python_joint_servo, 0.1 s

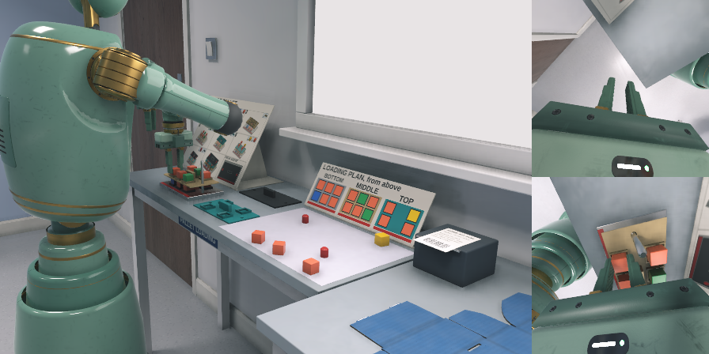R joints 78 -1 -90 101 107 -117 49, 351 78 67, -1 -1 -100, 100 1 -1, 24. L joints 96 84 -88 121 121 -105 20, 402 400 156, 1 0 -100, -77 -64 -1, 20. Torso joints 255. Base. Camera -283 -1366 441, 55 80 -25, 83 -56 0
right.servo_j([1.366, -0.014, -1.563, 1.757, 1.870, -2.044, 0.858])
right.gripper.move(0.024)
left.servo_j([1.669, 1.467, -1.530, 2.104, 2.106, -1.834, 0.345])
left.gripper.move(0.020)
torso.move(0.255)
base.move(0.000, 0.000, 0.000)

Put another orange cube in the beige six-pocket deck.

right.servo_j([1.357, -0.014, -1.563, 1.749, 1.856, -2.039, 0.846])
right.gripper.move(0.016)
left.servo_j([1.669, 1.466, -1.530, 2.102, 2.107, -1.834, 0.344])
